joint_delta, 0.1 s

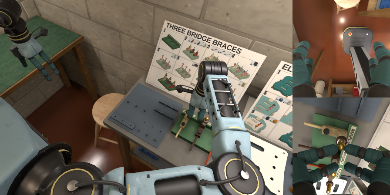R joints 76 56 -80 87 83 -89 15, 520 -323 945, -1 0 -100, 97 25 -1, 9, tips 19 -12 109, 19 13 109, -19 13 109, -19 -13 109. L joints -6 127 13 140 -61 66 -40, 318 250 1047, 0 0 -100, 0 -100 0, 112, tips 19 66 131, 19 -66 131, -19 -66 131, -19 66 131. Torso joints 727. Base. Camera 93 -344 1553, 51 29 -81, 52 -86 2

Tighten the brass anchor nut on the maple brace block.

R523477474473509507119500t500499500i500500500m500500500r500501500 L502500501499502502499500 T499 B500500500
